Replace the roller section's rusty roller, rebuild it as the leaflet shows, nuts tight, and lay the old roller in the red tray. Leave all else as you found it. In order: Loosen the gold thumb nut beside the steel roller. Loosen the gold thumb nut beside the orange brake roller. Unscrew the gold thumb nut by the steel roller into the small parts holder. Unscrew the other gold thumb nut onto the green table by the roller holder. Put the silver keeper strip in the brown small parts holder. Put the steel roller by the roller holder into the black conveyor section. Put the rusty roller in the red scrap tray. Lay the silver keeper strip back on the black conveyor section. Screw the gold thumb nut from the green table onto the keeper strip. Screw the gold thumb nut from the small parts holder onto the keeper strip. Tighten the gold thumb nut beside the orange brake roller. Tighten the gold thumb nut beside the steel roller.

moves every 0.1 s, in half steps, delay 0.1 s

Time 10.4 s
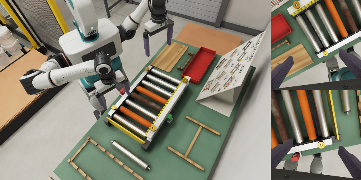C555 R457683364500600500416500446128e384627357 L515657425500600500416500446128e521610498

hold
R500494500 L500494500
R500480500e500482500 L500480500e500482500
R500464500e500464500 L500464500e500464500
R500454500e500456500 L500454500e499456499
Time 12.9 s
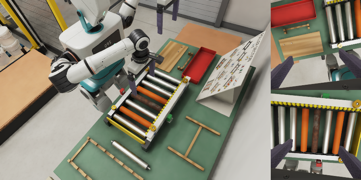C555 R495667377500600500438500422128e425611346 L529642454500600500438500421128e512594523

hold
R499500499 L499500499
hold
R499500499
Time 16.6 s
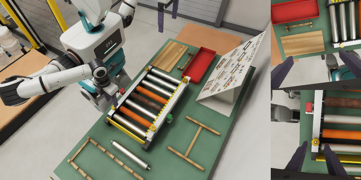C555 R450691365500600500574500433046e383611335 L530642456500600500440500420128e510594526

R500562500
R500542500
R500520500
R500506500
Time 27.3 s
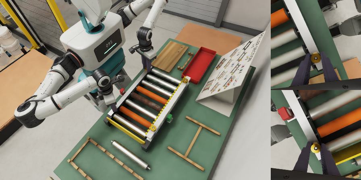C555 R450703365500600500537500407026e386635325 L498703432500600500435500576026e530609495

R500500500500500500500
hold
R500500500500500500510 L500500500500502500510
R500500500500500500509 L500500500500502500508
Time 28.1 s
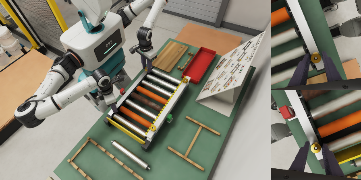C555 R450703365500600500538500408035e386635325 L498703432500600500434500576034e530609495

R500500500500508500500 L500500500500506500500
R500500500500546500500 L500500500500546500500
R500500500500588500500e500490503 L500500500500588500500e513518501
R500500500500606500500 L500500500500606500500
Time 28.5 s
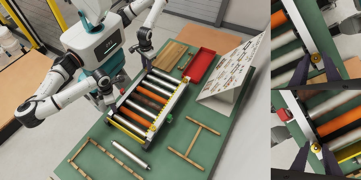C555 R450703365500600500524500403035e386635325 L498703432500600500447500585034e531610495

R500500500500608500500 L500500500500608500500
R500500500500608500500e500490503 L500500500500608500500
R500500500500608500500 L500500500500608500500
R500500500500608500500 L500500500500608500500e508520497
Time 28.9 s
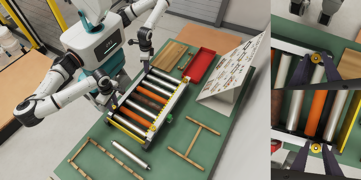C555 R450703365500600500445500417035e386633325 L498703432500600500526500597034e534616495

R500500500500610500500e499492501 L500500500500608500500
R500500500500610500500 L500500500500608500500
R500500500501608499500e496490504 L500500500500610500500
R500500500501608499500 L500500500500610500500
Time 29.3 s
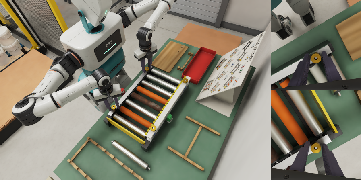C555 R450703365500600500401500486035e387631326 L498703432500600500589500546034e537620494

R499500501500608500500 L500500500500608500500e508520500
R500500500500608500500 L500500500500608500500
R500498500500608500500e499486504 L500500500500608500500e506516500
R500500500500610500500 L500500500500608500500
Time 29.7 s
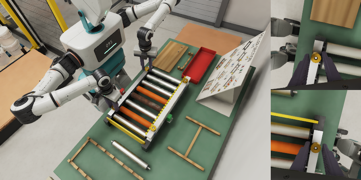C555 R450703365500600500423500564035e386629326 L498703432500600500593500464034e539625494

R500500500499608499500 L500500500500608500500
R500500500500608500500e499488504 L500502500500608500500e506516500
R500500500500608500500 L500500500500608500500
R500500500500608500500 L500500500500608500500
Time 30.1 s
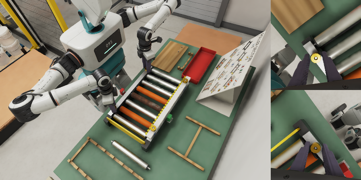C555 R450703365500600500496500600035e386626327 L498703432500600500536500407034e540629494

R500500500500608500500e499488504 L500500500500610500500e504516498
R500500500499610499500 L500500500500610500500
R500500500499610499500 L501500501501608499500
R500500500500608500500e500484506 L500500500501608499500e503514497
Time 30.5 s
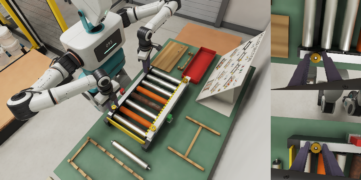C555 R450703365500600500572500570035e386624328 L498703432500600499454500411034e541633494

R500500500501608501500 L500500500500608500500
R500498500500608500500 L500500500500608500500
R500500500500608500500e502484507 L500502500500608500500e500512497
R500500500500608500500 L500500500500608500500
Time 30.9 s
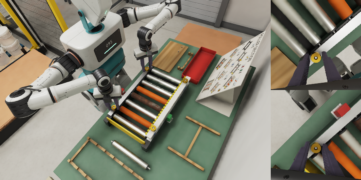C555 R450703365500600500600500494035e385621329 L498703432500600500403500474034e542637494

R500500500500602500500 L500500500500602500500
R500500500500562500500 L500500500500562500500
R500500500500520500500 L500500500501520499500
hold
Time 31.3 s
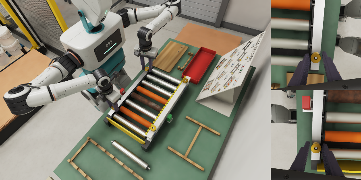C555 R450703365500600500573500432035e385619330 L498703432499600500409500541034e542640493

L500500500500500500500
hold
hold
R500500500500500500465 L500500500500500500465
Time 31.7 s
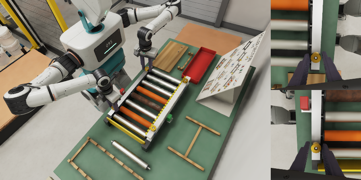C555 R450703365500600500573500431035e385619330 L498703432500600500409500542034e542640493

hold
hold
hold
hold
hold
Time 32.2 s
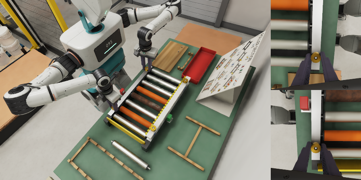C555 R450703365500600500573500431026e385619330 L498703432500600500409500542026e542640493

R500500500500492500500 L500500500500492500500
R500500500500454500500e503500500 L500500500500452500500e496488502
R500500500500412500500 L500500500500412500500
R500500500500394500500 L500500500500396500500
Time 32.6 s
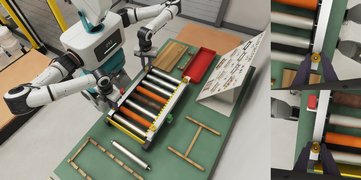C555 R450703365500600500587500451026e385619330 L498703432500600500402500518025e542639493

R500500500500392500500 L500500500500392500500e497486503
R500500500499392501500 L500500500500390500500
R500500500499392501500e503508497 L500500500500392500500e497482500
R500500500500392500500 L500500500500392500500
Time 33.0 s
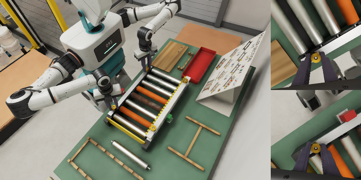C555 R450703365500600500595500532026e386623329 L498703432500600500420500439025e541636494

R500500500500392500500 L500500500500390500500
R500500500500390500500e501508496 L500500500500392500500e493480502
R500500500500390500500 L500500500500392500500
R500500500500392500500 L500500500500390500500
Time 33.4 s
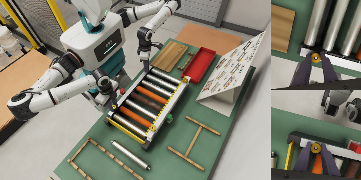C555 R450703365500600500540500592026e385625328 L498703432500600500491500400025e541632494

R501500501500392500500e504508498 L500500500500392500500
R501500501499392501500 L500500500500392500500e493478502
R501500501500392500500 L500500500500392500500
R501500501500390500500 L500500500500392500500
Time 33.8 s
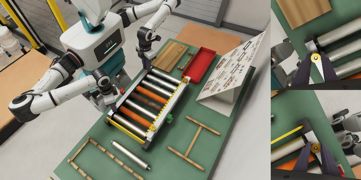C555 R450703365500600500459500591026e386627327 L498703432500600500568500427025e539628494

R501500501500390500500e503508497 L500500500500390500500e493480502
R501500501500392500500 L500500500500390500500
R501500501500392500500 L500500500500392500500
R501500501500392500500e501506499 L499500501500392500500e492478500
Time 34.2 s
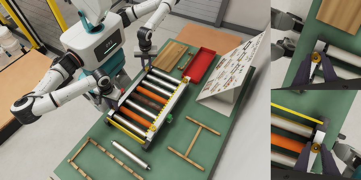C555 R450703365500600500405500530026e386630326 L498703432500600500600500502025e538624494

R500500503500392500500 L499500501500392500500
R500500503500390500500 L499500501500392500500e490476502
R500500503500390500500 L499500501500390500500
R500500503500392500500e506506500 L499500501500390500500
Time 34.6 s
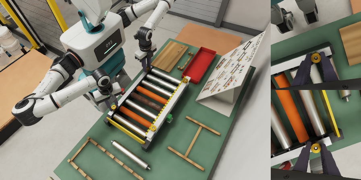C555 R450703365500600500414500449026e386632325 L498703432500600500565500576025e536619495

R499500501500392500500 L499500501500392500500
R499500501500390500500 L499500501500392500500e484472502
R499500501499390501500e504504498 L499500501500392500500
R499500501499392501500 L499500501500392500500
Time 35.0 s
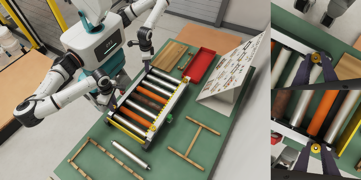C555 R450703365501600500480500402026e386634325 L498703432500600500487500599025e533613495

R499500501499400501500 L500500500500398500500
R499500501500438500500 L499500499500438500500
R500500500500478500500 L499500499500480500500
hold
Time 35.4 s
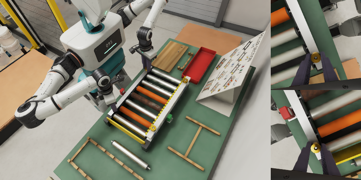C555 R450703365500600500538500408026e386635325 L498703432500600500434500576025e530609494

hold
R500500500500502500510 L500500500500500500510
R500500500500502500508 L499500499500500500509
hold
hold
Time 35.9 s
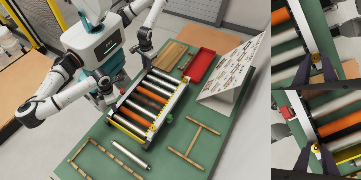C555 R450703365500600500538500408026e387635325 L498703432500600500434500575025e530608494

hold
L500500500
R500500500500508500500e500492503 L501500501500508500500
R500500500500546500500e500490503 L501500501500548500500
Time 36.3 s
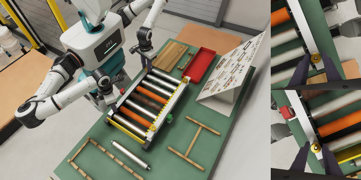C555 R450703365500600500538500408034e387635325 L498703432500600500434500575034e530608494

R500500500500586500500 L500500500499588501500
R500500500500604500500 L500500500500606500500e514522503
R500500500500608500500e500490503 L500500500500608500500
R499500501500610500500 L500500500500608500500
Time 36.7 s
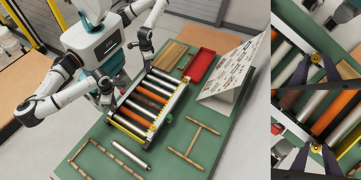C555 R450703365500600500484500401034e386634325 L498703432500600500484500599034e533612495

R500500500500610500500 L500500500500608500500
R500500500500608500500e496490502 L500500500500608500500
R500500500500608500500 L500500500500608500500
R500500500500608500500e497488503 L500500500500610500500e510520501
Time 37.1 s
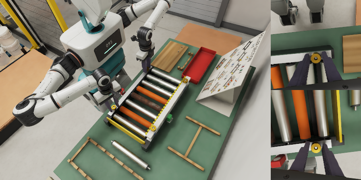C555 R450703365500600500416500446034e386632325 L498703432500600501563500578034e536618495

R500500500501608499500 L500502500499610501500
R500500500501608499500 L500502500500608500500
R500500500500610500500e500490503 L500500500500608500500e507516498
R500500500500610500500 L500500500500608500500
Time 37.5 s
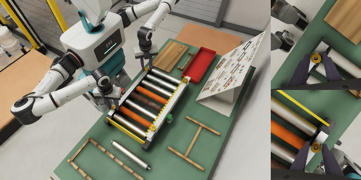C555 R450703365500600500404500526034e386630326 L498703432500600500600500505034e538624495

R500500500500608500500e499488504 L500500500500608500500
R500500500500608500500 L500500500500608500500
R500500500500608500500 L501500499500608500500e506516500
R500500500500608500500 L500500500500608500500
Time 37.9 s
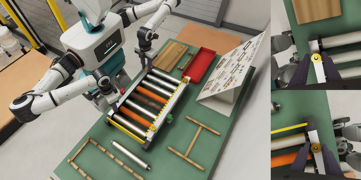C555 R450703365500600500456500590034e386628327 L498703432500600500571500429034e539628494

R500500500500608500500e499486504 L500500500500608500500
R500500500499608499500 L500500500500610500500
R500500500499608499500 L500500500500610500500e503514497
R500500500500610500500 L500500500500608500500
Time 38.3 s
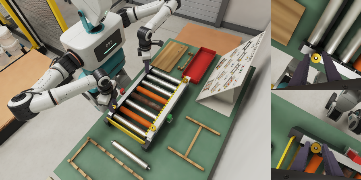C555 R450703365500600500537500593034e386625328 L498703432500600500495500400034e541632494

R500500500500610500500e500484506 L500500500500608500500
R500500500500608500500 L500502500500608500500
R500500500500608500500 L500500500501608499500e503510494
R500500500500608500500 L500500500501608499500
